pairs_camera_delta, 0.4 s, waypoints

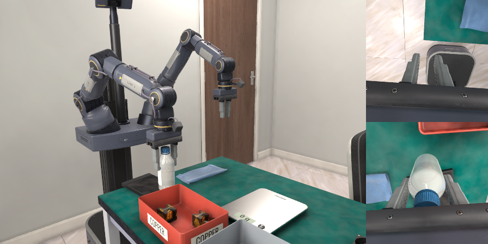R -58 141 881, 3 98 20, -80 14 -59, 55. L 194 -33 1218, 3 98 21, -80 15 -58, 24. Camera 431, -3 -98 -20

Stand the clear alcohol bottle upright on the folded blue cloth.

R: position x=+94 y=-42 z=+127 rotation rx=-0.1 ry=-0.1 rz=+0.0 grip=-10 | L: position x=+0 y=+0 z=+0 rotation rx=+0.0 ry=-0.1 rz=-0.1
